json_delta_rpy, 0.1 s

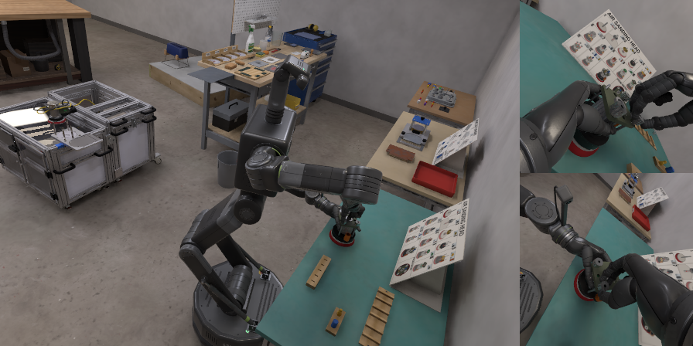R 363 -15 949, 0 0 -100, 44 90 -1, 13, tips 15 32 124, 24 60 125, 6 61 125, -10 40 63, -21 39 57. L 388 16 895, 33 -94 -9, -94 -33 1, 52, tips 9 -15 127, 28 -86 127, 2 -80 132, -13 -118 118, -30 -109 99. Base. Camera 105 -1127 1840, -9 82 -56, 97 21 14

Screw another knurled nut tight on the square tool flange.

{"right": {"position": {"x": 0.6, "y": -0.3, "z": -0.4}, "rotation": {"roll": 0.3, "pitch": -0.3, "yaw": -10.3}, "grip": 0.00, "thumb": {"thumb_x": -0.3, "thumb_y": 0.5, "thumb_z": -0.9}}, "left": {"position": {"x": -0.2, "y": -0.4, "z": 0.1}, "grip": 0.39}}
